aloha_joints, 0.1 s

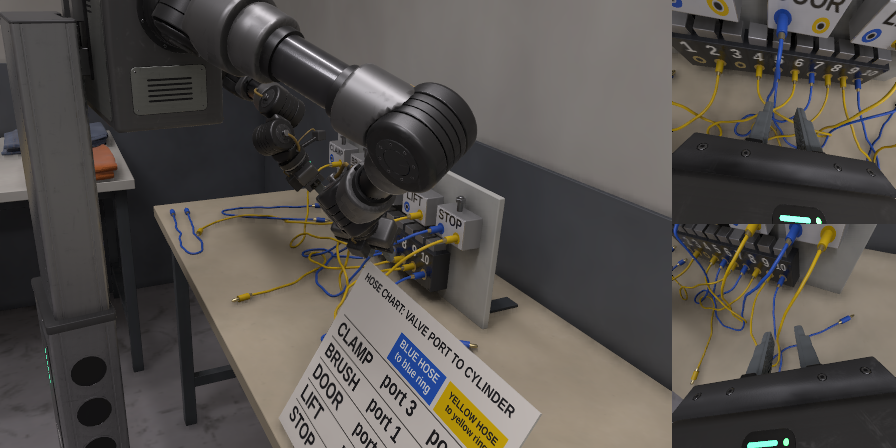R joints 56 64 -121 129 23 -41 60, 400 -265 194, 61 35 -71, 50 -87 0, 30. L joints 59 21 -98 111 -54 -72 143, 482 66 180, 63 -15 -76, -23 -97 0, 30. Torso joints 943. Base. Camera -240 -1161 687, 48 80 -37, 86 -51 3
[1.027, 0.361, -1.709, 1.938, -0.947, -1.255, 2.497, 0.27, 0.975, 1.120, -2.116, 2.244, 0.397, -0.713, 1.053, 0.27, 0.943, 0.000, 0.000, 0.000]

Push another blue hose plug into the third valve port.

[1.036, 0.489, -1.741, 2.104, -0.934, -1.265, 2.460, 0.27, 0.974, 1.118, -2.116, 2.241, 0.398, -0.712, 1.054, 0.27, 0.944, 0.000, 0.000, 0.000]
